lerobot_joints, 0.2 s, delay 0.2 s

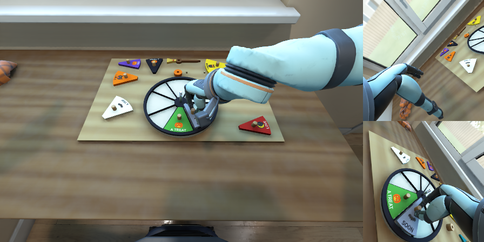R joints 124 61 -92 125 -132 66 -128, 514 -32 833, 0 0 -100, 84 54 0, 1, tips 13 28 104, 14 47 105, 6 37 53. L joints 17 104 50 114 138 -117 76, 454 365 1041, 0 0 -100, -100 0 0, 81, tips 13 10 103, 18 -89 104, 3 -90 105. Torso joints 81. Base. Head 0 35. Camera 270 1 1152, 54 0 -84, 0 -100 0
{"right_j1.pos": 123.7, "right_j2.pos": 61.0, "right_j3.pos": -92.1, "right_j4.pos": 125.2, "right_j5.pos": -131.9, "right_j6.pos": 66.1, "right_j7.pos": -127.9, "right_grip.pos": 2, "right_thumb_x.pos": 13.5, "right_thumb_y.pos": 27.7, "right_thumb_z.pos": 104.1, "right_index_x.pos": 14.1, "right_index_y.pos": 46.5, "right_index_z.pos": 105.1, "right_middle_x.pos": 5.7, "right_middle_y.pos": 36.9, "right_middle_z.pos": 53.2, "left_j1.pos": 17.3, "left_j2.pos": 103.6, "left_j3.pos": 50.3, "left_j4.pos": 114.1, "left_j5.pos": 138.0, "left_j6.pos": -116.5, "left_j7.pos": 76.3, "left_grip.pos": 100, "left_thumb_x.pos": 12.7, "left_thumb_y.pos": 10.4, "left_thumb_z.pos": 103.3, "left_index_x.pos": 17.8, "left_index_y.pos": -89.1, "left_index_z.pos": 104.2, "left_middle_x.pos": 3.5, "left_middle_y.pos": -89.6, "left_middle_z.pos": 105.2, "t1.pos": 81.0, "forward.pos": 0.0, "left.pos": 0.0, "turn_left.pos": 0.0, "pan.pos": 0.1, "tilt.pos": 35.5}

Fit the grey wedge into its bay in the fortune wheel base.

{"right_j1.pos": 123.5, "right_j2.pos": 60.9, "right_j3.pos": -92.1, "right_j4.pos": 125.2, "right_j5.pos": -132.2, "right_j6.pos": 66.1, "right_j7.pos": -127.7, "right_grip.pos": 0, "right_thumb_x.pos": 14.5, "right_thumb_y.pos": 32.7, "right_thumb_z.pos": 103.1, "right_index_x.pos": 14.1, "right_index_y.pos": 43.5, "right_index_z.pos": 104.1, "right_middle_x.pos": 5.7, "right_middle_y.pos": 37.1, "right_middle_z.pos": 55.1, "left_j1.pos": 17.3, "left_j2.pos": 103.6, "left_j3.pos": 50.3, "left_j4.pos": 114.1, "left_j5.pos": 138.0, "left_j6.pos": -116.5, "left_j7.pos": 76.3, "left_grip.pos": 100, "left_thumb_x.pos": 12.7, "left_thumb_y.pos": 10.4, "left_thumb_z.pos": 103.3, "left_index_x.pos": 17.8, "left_index_y.pos": -89.1, "left_index_z.pos": 104.2, "left_middle_x.pos": 3.5, "left_middle_y.pos": -89.6, "left_middle_z.pos": 105.2, "t1.pos": 81.0, "forward.pos": 0.0, "left.pos": -0.1, "turn_left.pos": 0.0, "pan.pos": 0.1, "tilt.pos": 35.5}
